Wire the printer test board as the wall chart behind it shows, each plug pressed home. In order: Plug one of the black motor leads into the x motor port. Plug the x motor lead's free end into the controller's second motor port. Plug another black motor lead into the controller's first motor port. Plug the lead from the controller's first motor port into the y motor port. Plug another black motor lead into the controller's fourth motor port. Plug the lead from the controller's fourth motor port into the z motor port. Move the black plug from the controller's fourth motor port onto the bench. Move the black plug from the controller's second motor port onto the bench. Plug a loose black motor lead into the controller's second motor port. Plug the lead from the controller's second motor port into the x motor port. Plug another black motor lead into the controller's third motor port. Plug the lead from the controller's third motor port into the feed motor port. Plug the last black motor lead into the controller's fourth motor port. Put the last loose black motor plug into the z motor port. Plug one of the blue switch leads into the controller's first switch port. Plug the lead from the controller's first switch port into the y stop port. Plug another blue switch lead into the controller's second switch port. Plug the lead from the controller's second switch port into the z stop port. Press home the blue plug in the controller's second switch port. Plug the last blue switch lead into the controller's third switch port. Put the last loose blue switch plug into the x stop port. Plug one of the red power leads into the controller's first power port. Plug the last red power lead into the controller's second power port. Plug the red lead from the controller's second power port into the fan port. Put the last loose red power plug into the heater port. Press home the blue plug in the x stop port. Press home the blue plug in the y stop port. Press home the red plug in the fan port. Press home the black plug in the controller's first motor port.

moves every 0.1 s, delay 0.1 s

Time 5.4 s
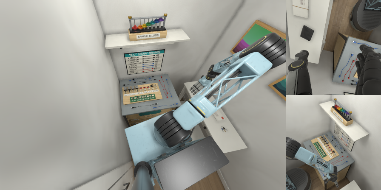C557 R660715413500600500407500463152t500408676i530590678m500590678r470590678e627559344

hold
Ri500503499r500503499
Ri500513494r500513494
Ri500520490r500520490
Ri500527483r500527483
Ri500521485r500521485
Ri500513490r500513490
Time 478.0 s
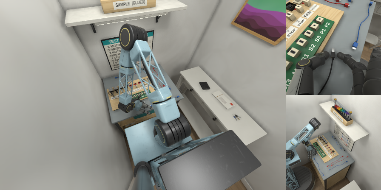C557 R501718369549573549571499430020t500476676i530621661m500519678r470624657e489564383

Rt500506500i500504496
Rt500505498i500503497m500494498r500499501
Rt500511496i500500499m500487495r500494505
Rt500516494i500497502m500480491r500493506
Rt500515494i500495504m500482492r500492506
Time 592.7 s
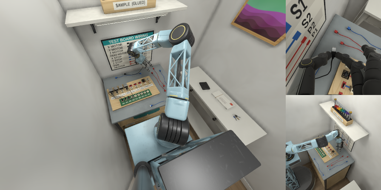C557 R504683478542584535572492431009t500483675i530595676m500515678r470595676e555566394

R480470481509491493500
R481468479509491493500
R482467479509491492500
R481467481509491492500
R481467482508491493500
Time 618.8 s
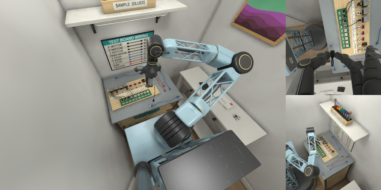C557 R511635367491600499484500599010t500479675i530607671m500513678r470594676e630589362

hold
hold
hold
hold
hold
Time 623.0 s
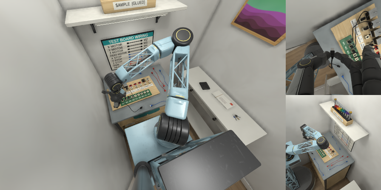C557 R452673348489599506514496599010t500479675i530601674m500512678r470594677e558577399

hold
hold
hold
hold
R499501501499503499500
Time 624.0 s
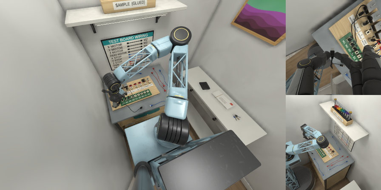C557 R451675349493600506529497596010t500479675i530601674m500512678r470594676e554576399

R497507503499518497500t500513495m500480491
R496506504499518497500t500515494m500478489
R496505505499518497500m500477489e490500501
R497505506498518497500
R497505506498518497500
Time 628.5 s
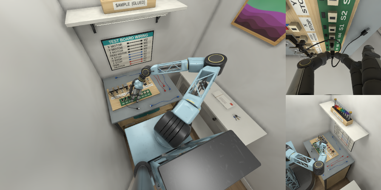C557 R474696385447580472540495409010t500480675i530601674m500513678r470594677e617604379

R502510502499500502500
R502513502498500502500
R501513501e503517500
R501512501
R502511502
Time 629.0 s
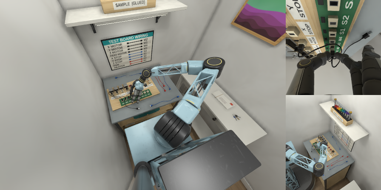C557 R474701385446579471540494409010t500480675i530601674m500513678r470594677e619610379

R504507502
R506504502
R510502504
R512501505
R513500505
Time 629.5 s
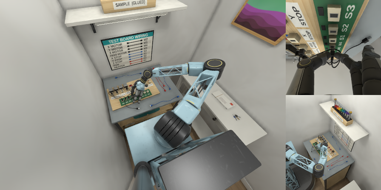C557 R478704387446579471540494409010t500480675i530601674m500513678r470594677e621613378

R512500505
R510500504
R507500503
R502500501
R496500499
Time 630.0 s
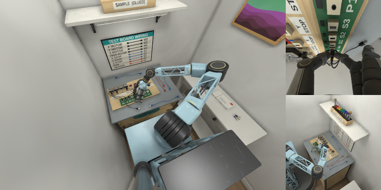C557 R483704389446579471540494409010t500480675i530601674m500513678r470594677e625613374

R491500497
R489499495
R489499495
R490500495
R493500497
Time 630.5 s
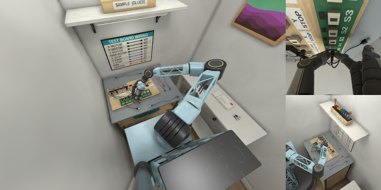C557 R478703387446579471540494409010t500480675i530601674m500513678r470594677e622612377

hold
hold
hold
hold
R500502499501499501500
R500503499
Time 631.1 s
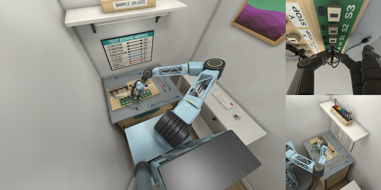C557 R477703387446579471540494409010t500480675i530601674m500513678r470594677e620612378

R499502499500499500500
R499502500
R500502500
R501503499
R500504499
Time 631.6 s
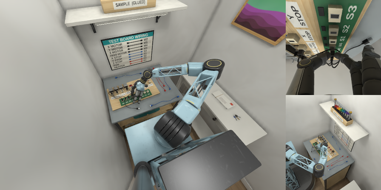C557 R477705386446579471541495409010t500480675i530601674m500513678r470594677e620613378

R499505499
R499505500t500507498m500488495
R500504500t500509497m500485494
Rt500510496m500482492
Rt500512496m500480491
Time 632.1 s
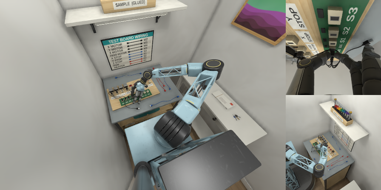C557 R477706386446579471541495409009t500480675i530601674m500512677r470594677e620614378

Rt500514495m500478490
Rt500515494m500476488
Ri500506497r500501500
R499500500t500510496m500484492r500508496
Rt500502499i500511493m500498498r500517491
R498499501t500496501i500515489m500509501r500527482
R498499501t500495501m500510501
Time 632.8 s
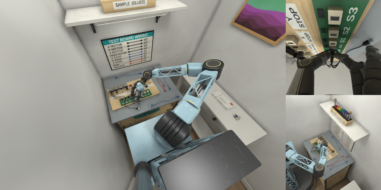C557 R477706386446579471541495409010t500480675i530608670m500513677r470603673e620614378

R495499500t500495501i500509493m500509501
R492499498t500497501i500507493m500504501r500505495
R490499497t500499500m500501500
R491501497i500503497m500499500
R494504498i500505496
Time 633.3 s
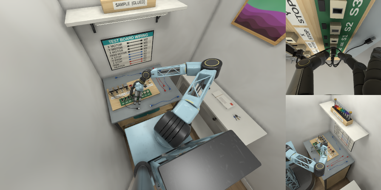C557 R474706386446579470542494409025t500475676i530621661m500523678r470624657e617613381

R497506499
R500506499
R502505500i500501499
R505503501
R508502502
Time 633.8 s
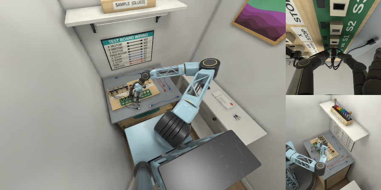C557 R472709385446579471541495409024t500475676i530625657m500522678r470624656e616615381

R510500503
R510499504
R506498504
R502497501
R499496499
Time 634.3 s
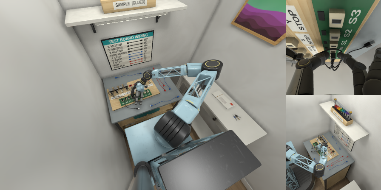C557 R476708387446579471541495409023t500475676i530625657m500522678r470624656e619615379

R497495499
R497496499
R497498500
Re501503500
hold
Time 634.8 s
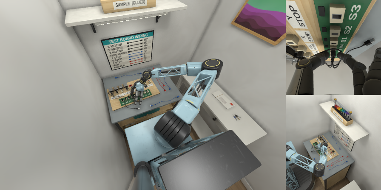C557 R475707387446579471541495409023t500475676i530625657m500522678r470624656e619614379

hold
hold
R500500499t500501500m500498500
R500500498t500504500m500495500
R500501498m500495500
Rt500504500m500495500
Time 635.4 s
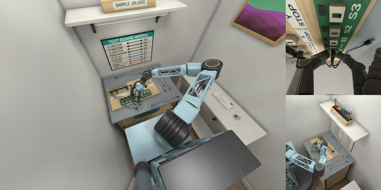C557 R475707386446579471541495409018t500477676i530625657m500519678r470624656e619614379

R500500499t500504500m500495500
Rt500504500m500495500
R500500500t500504499i500499500m500492497r500500501
R500502500t500516494i500496504m500475488r500498502
R500503500t500526488i500493506m500462478r500493506
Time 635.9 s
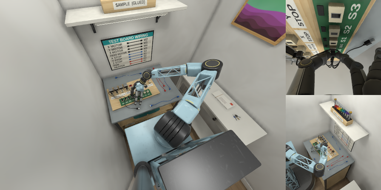C557 R475707386446579471541495409011t500480676i530623658m500514678r470625656e619614379

R501504500t500529486i500492506m500458474r500493506
R501505500i500492506r500492506
R500507500t500527486i500492506r500492506
R500507499i500492505r500492506
R500507499i500492505r500492505
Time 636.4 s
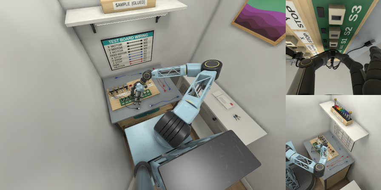C557 R475709386446579471542495409008t500483675i530612667m500514678r470614666e619615380

R500505499i500492505r500492505
Ri500492505r500492505
R500502499i500492505r500492505
R500501499i500494503r500492504
R500499499
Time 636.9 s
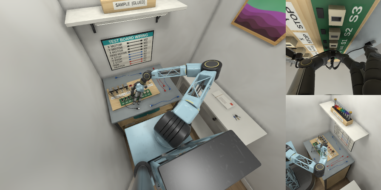C557 R475709386446579471541495409008t500483675i530600675m500514678r470601674e619616379

R500497499
Ri500498501r500497501
hold
hold
R500499500
R500500501t500526487m500459475
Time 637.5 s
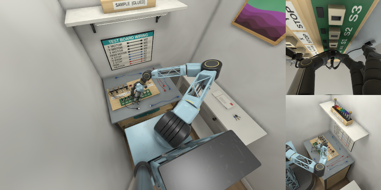C557 R475709386446579471541495409008t500483675i530596676m500514678r470595676e619615379

Rt500519491i500507496m500469483r500508496
Rt500505498i500520488m500489495r500517491
Rt500495501i500521487m500505500r500524485
Rt500494501i500518487m500507500r500516489
Rt500494501i500513490m500507500r500513490
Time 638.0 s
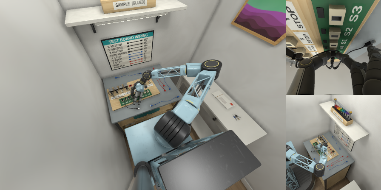C557 R475709386446579471542495409011t500481675i530612667m500515678r470611667e618615380

Rm500506501r500508494
Rm500506501
hold
hold
R500499500t500498501m500504501
R501497500t500498500
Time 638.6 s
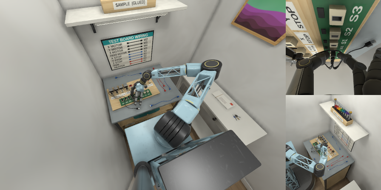C557 R475709386446579471541495409022t500476676i530625657m500522678r470625657e619615380

R501495499t500497500m500504501
R502491500
R503486501t500497500m500504500
R505483503m500503500
R507482504t500501500m500499500
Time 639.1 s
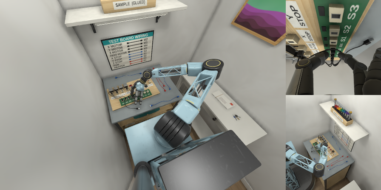C557 R476704387446579471541495409030t500473676i530625657m500526678r470625657e620612378

R506485504m500497500
R504490502
R502496501
hold
R500500500
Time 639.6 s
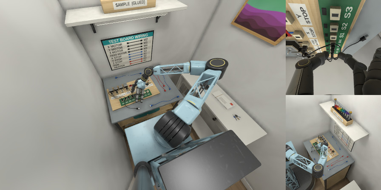C557 R479699388446579471541495409026t500474676i530625657m500524678r470625657e622610376

hold
hold
R502493500501500497500
R504486499502501494500
R506479496504501490500e489456501
R508477494505501488500
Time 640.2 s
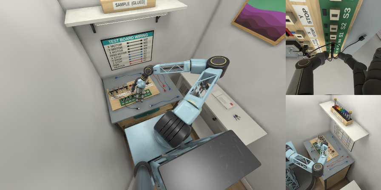C557 R480696388449581472541494409026t500474676i530625657m500524678r470625657e621604376

R510482493505501486500
R511491491505501485500
R512497488505501485500
R512498486506501485500
R513498484506502485500
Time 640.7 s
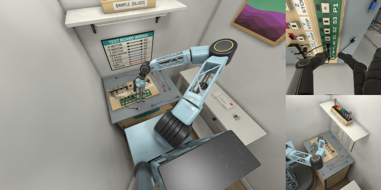C557 R486690384469593481537493407026t500474676i530625657m500524678r470625657e610578376

R513498484505502485500
R513498484505501485500
R513499485505501485500
R510500486505501485500
R507500486505501485500e456477505
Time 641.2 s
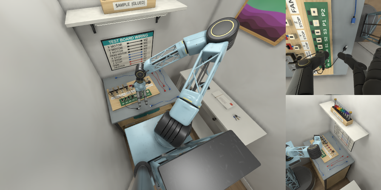C557 R494689376496600492532494406026t500474676i530625657m500524678r470625657e589553375

R502502486505501485500
R499505484505501485500
R495507483505502484500e446501520
R494509481505502484500e450517527
R492511480505501485500e450528532
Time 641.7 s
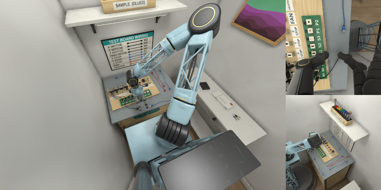C557 R495691368523597502528495404026t500474676i530625657m500524678r470625657e564550383

R490513480505501485500e446533533
R487514482506501485500e442539532
R487516484506501485500e440543528
R489517486505501485500
R490518488505502485500e435531512
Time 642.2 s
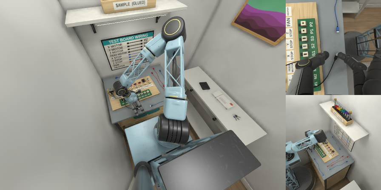C557 R490698359547588510525498403026t500474676i530625657m500524678r470625657e535569396

R491521491506502485500
R493525493506501485500
R494526495505501487500e441526498
R494523496504501489500
R496518497503501492500
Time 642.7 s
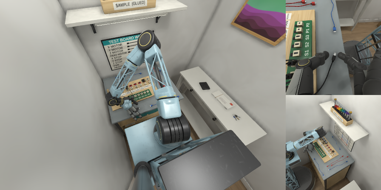C557 R487709355566573516522500403026t500474676i530625657m500524678r470625657e509581398

R498512498502500495500
R499506499
hold
R501500501500500500500
hold
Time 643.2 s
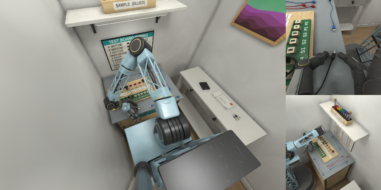C557 R486714354572567517522502402026t500474676i530625657m500524678r470625657e499587397

R500500500
hold
Rm500499500
R499504500500500499500
R499509500500500498500
R498511499
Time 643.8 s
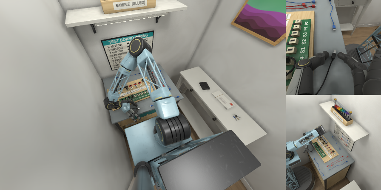C557 R485715355573566517522501402025t500474676i530625657m500523678r470625657e498588397

R499510498500500499500t500502500m500498500
R499507499t500503499i500499500m500496499
R499505501t500508498i500497503m500488496r500497502
R500503501500499500500t500501500i500500499m500498500r500500499
Rt500506499i500497502m500493498r500499501
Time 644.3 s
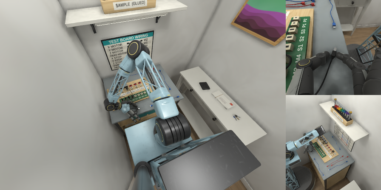C557 R485719355574565517522502402015t500478675i530624658m500516676r470622659e495592397

R500502499t500510497i500495504m500488496r500494505
Rt500517494i500495504m500478490
Ri500495504r500492506
R500502498t500516494i500496503m500482492r500492506
Ri500497502r500492505
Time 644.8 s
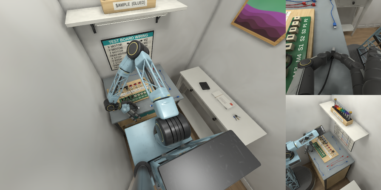C557 R485719355574565518523502403005t500481674i530612668m500510675r470615664e494592397

Ri500497502r500492505
Rt500515494m500482492r500492505
Ri500497502r500492505
R500501499r500492505
R500499499r500493504
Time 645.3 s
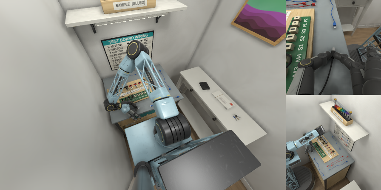C557 R485719354574565518523502403005t500482674i530607671m500510675r470601673e494592397

R501495499
R502488500t500512496m500484493
R507480502499501502500t500506498i500499501m500491496r500498501e519481501
R515473504497501506500t500504499m500493497
R517477504497500507500i500501499r500499500
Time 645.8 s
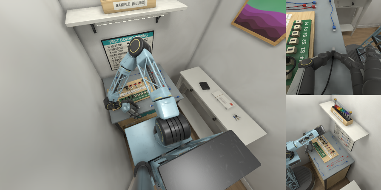C557 R487713355573567517522501402006t500483674i530607671m500512676r470597676e498587397

R510487502498500504500t500506498m500491496
Rt500505499m500492497r500499500
Rr500499500
hold
Rt500506498m500491497
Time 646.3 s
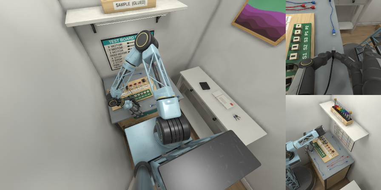C557 R490708356569571515522499402006t500482675i530603673m500512676r470595676e508579397

hold
hold
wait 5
Rt500507498m500490496
hold
hold
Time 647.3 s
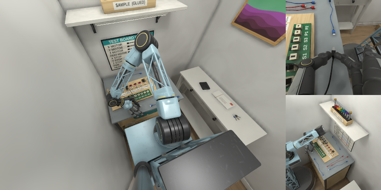C557 R490708356569571515522499402006t500483675i530603673m500512677r470595676e508579397

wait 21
Rt500506498m500489495
hold
hold
hold
hold
hold
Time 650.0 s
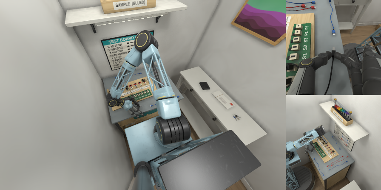C557 R490708356569571515522499402006t500483676i530603673m500512677r470595676e507579397

hold
hold
hold
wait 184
R506495502500501503500
R513489505500501505500e530483501
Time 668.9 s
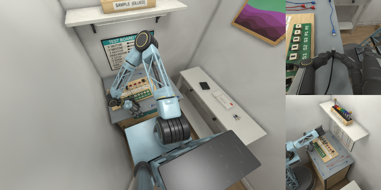C557 R490708356569571515522499402006t500483676i530603673m500512677r470595676e507579397

R522483510499502508500m500487494
R527481513499502510500t500505498m500488495
R528480514499502511500t500506498m500487494e565464490
R527480513499502510500m500489495
R525481514499502510500t500506498
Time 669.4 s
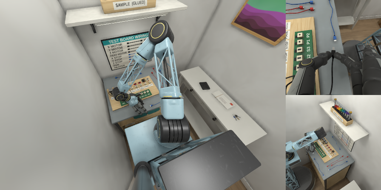C557 R501700361557581512519502402006t500482676i530603673m500511676r470595676e538562394

R524482515498501510500e555460471
R524483516498499510500e544452461
R524483518498498509500e534448454
R524484519498497510500t500507497m500487494e529448449
R524485521497497510500t500508497m500486494e525451446
